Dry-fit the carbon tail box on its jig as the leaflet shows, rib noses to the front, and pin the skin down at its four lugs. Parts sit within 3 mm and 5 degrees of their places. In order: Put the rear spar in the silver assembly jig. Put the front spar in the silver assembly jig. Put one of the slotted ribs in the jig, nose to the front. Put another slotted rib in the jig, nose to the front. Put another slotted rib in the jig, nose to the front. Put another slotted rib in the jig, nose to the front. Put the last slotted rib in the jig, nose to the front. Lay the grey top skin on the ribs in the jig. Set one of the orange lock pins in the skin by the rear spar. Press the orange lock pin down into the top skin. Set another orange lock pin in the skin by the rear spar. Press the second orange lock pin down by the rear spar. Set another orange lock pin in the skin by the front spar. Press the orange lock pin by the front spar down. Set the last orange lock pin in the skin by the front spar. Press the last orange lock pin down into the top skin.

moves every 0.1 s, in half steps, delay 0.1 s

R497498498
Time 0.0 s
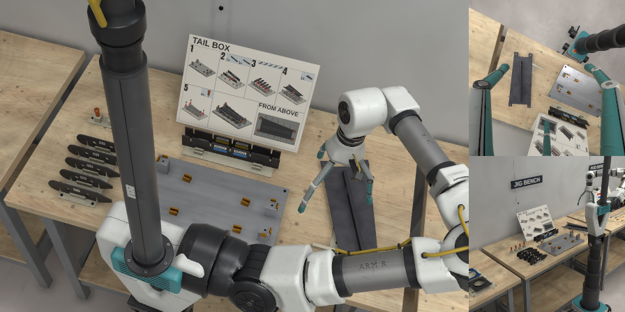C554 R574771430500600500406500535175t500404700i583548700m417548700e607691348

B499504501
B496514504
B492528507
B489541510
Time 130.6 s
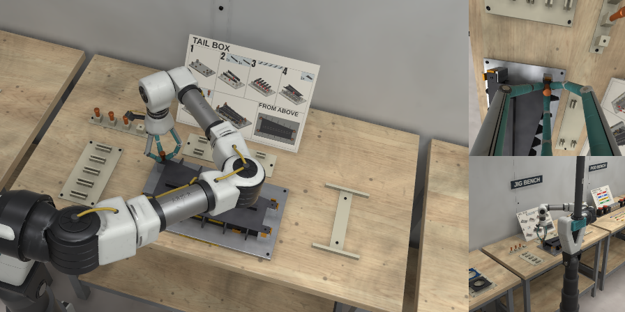C554 R466834494502600499561500579018t500485700i513508700m487507700e518758424

Ri502501500
Ri501500500
R498490499
R498478499
R498464499
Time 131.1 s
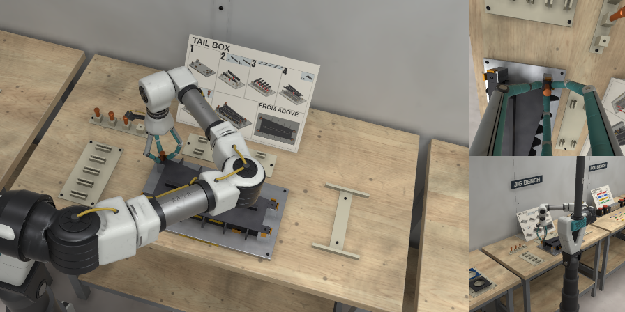C554 R466834495502600499561500579024t500482700i516509699m484509700e518758424

R501452503
R507456508502500501500
R515470518501500503500
R517486519
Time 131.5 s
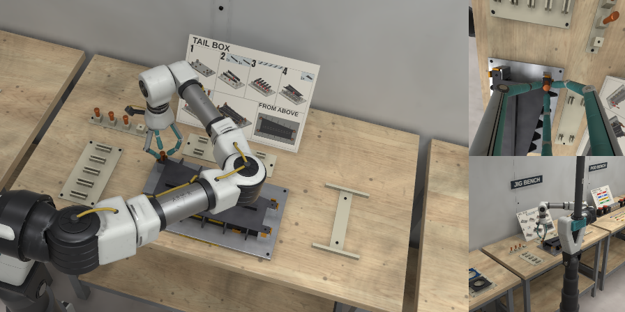C554 R467827495501600500561500579024t500482700i516509699m484509700e518755424

hold
R503502506
R499508502
R498514499
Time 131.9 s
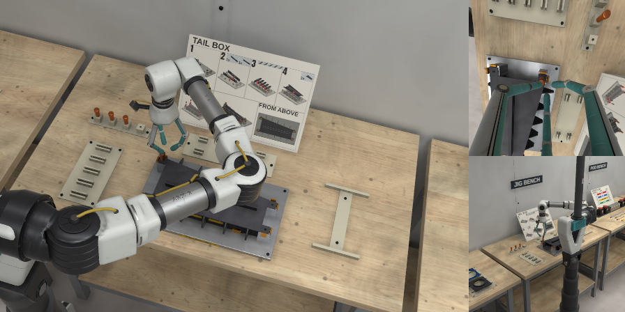C554 R469827498500600499561500579024t500482700i516509699m484509700e518755424

R498520499
R498522499
R498526499
R498526499t500498501
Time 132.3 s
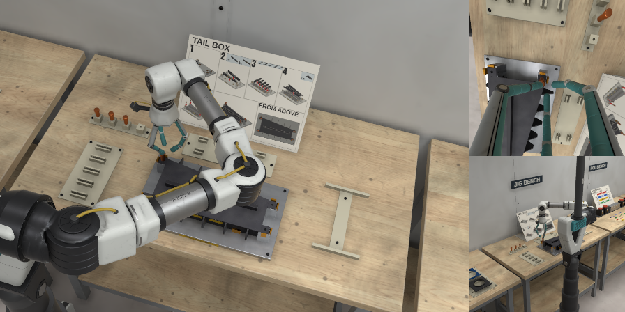C554 R469829498500600499561501579023t500484699i516509699m484509700e518756424

hold
R498516499t500496502
hold
Rt500495502
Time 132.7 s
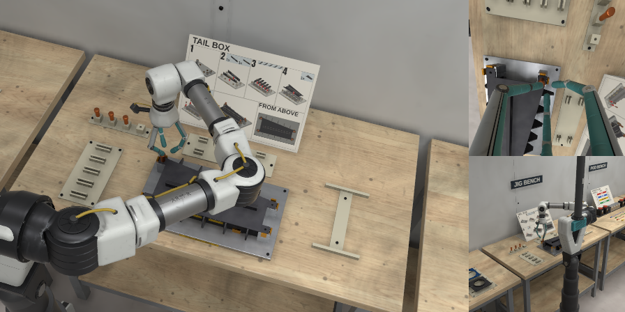C554 R469830498500600499561501579022t500484698i516509699m484509700e518757424

hold
Rt500495503
R497508501t500492503i502501500m498501500
R496492502t500491503
R485480514501504498500t500490503
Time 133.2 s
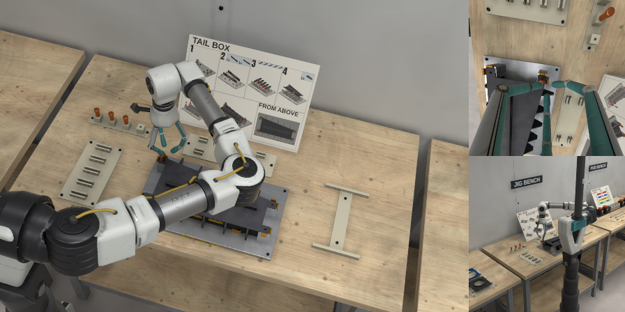C554 R469830498500600499561501579026t500482699i517510700m483510700e518756424

R464468530503510499500
R442466552503522499500t500497501
R427472571501538498500t500504499
R415486587500550500500t500505498
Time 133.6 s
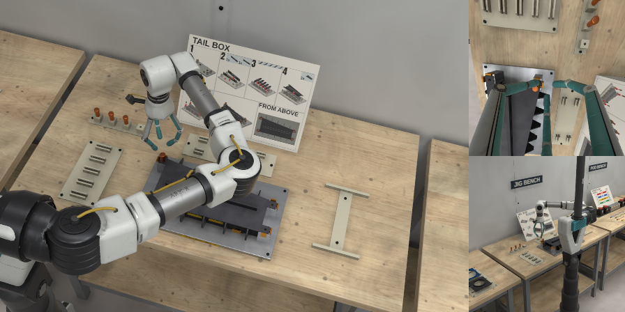C554 R463826505500600500569500573031t500475701i518510700m482510700e513755432

R408492595500554500500t500504498
R406496596503554499500t500502499
R403498596503552499500
R406502596503554499500
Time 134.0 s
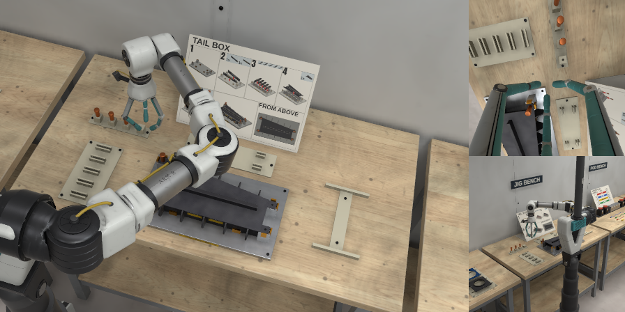C554 R449825521500600499587501550028t500479699i518510700m482510700e498756448

R407508594503558499500
R418524582503550499500
R435546564503534499500
R454560543
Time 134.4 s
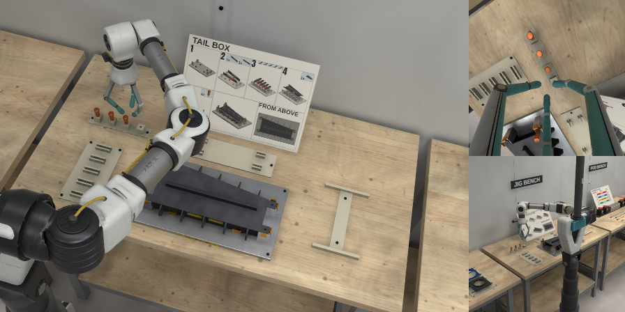C554 R436829535500600499597500524028t500479699i518510700m482510700e482757459

R475562523
R488548509
R496528502
hold
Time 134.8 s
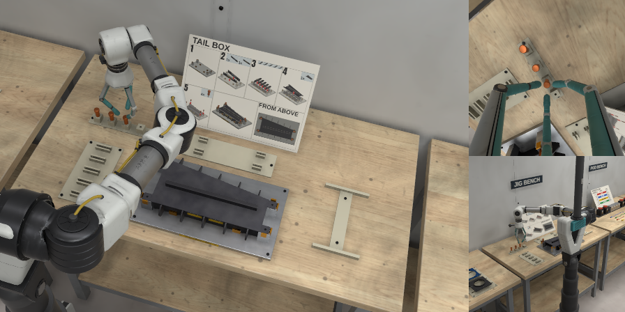C554 R433837538500600500598500521028t500479699i518510700m482510700e477760460

hold
hold
hold
R498512496
R498528496
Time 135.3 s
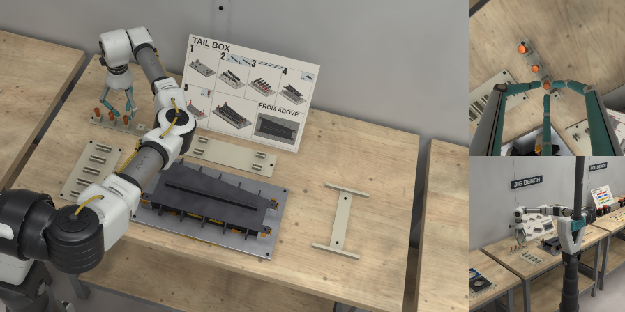C554 R433838538500600500598500522028t500479699i518510700m482510700e477761460

R498540496
R498540496498500499500
R497530498
hold
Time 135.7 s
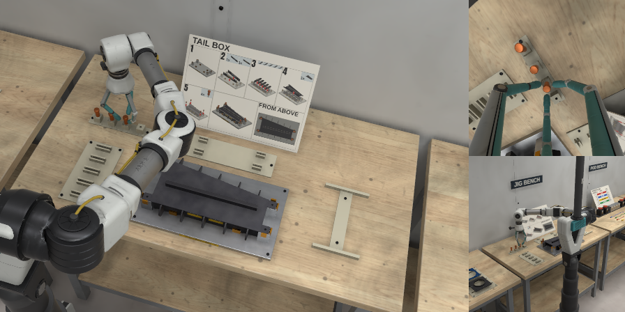C554 R433844538500600500598500522028t500479699i518510700m482510700e476764460

hold
hold
hold
Rt500510500i492495500m508495500
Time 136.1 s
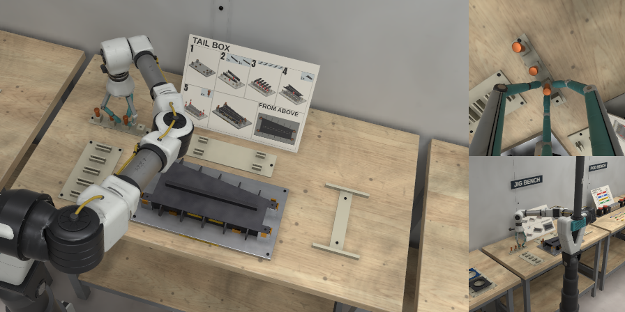C554 R433845538500600499598500521028t500479699i518510700m482510700e476764460

hold
hold
hold
Rt500502500i496498499m503499499
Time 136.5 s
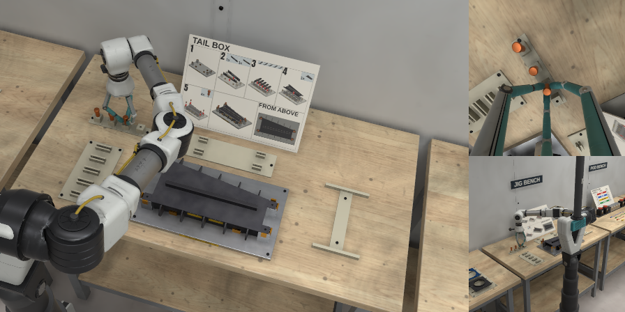C554 R433845538500600499598500521011t500489700i511506700m489506700e476764460

Rt500503500i495497499m504498499
Rt500503499i493496498m505498498
Rt500504499i493496498m506497498
Rt500504498i492496497m507497497
Ri491495497m508497497
hold
